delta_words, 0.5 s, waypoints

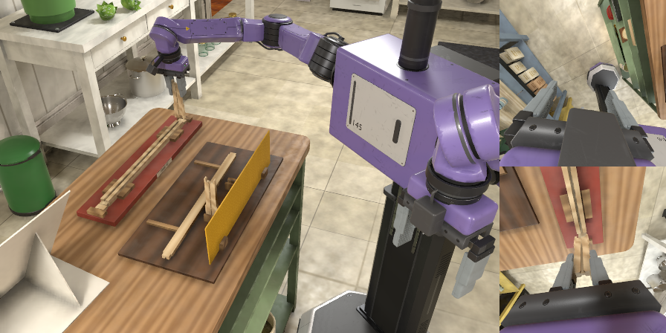R -244 753 1413, 5 99 12, -93 1 36, 28. L 234 496 449, 0 100 0, -51 0 86, 94. Base. Camera 899, -1 60 80, 100 2 0

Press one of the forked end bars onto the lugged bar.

R left 2 down 6 away 1 tipaway 0 close 11 L right 0 B500500500
